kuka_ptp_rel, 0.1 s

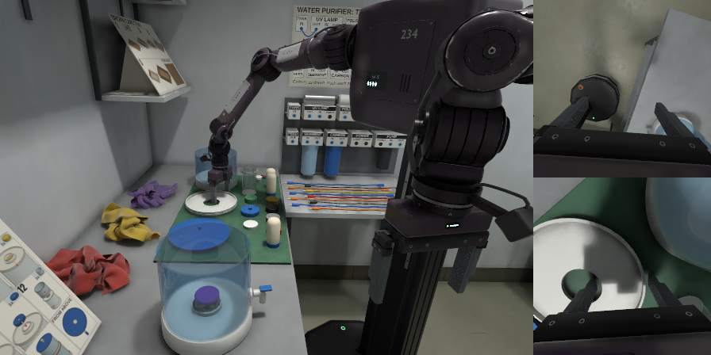R joints 60 75 -121 65 -30 14 -33, 294 -607 785, 0 0 -100, -84 -55 0, 84. L joints 126 66 -137 123 -71 4 -147, 383 298 1048, 0 0 -100, 94 -33 0, 110. Torso joints 856. Base. Camera 726 469 1322, -48 -80 -36, -86 50 3

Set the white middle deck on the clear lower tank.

R: PTP_REL {A1 -0.04, A2 -0.05, A3 -0.01, A4 -0.08, A5 0.01, A6 0.09, A7 0.01}
R: GRIP(44.5)
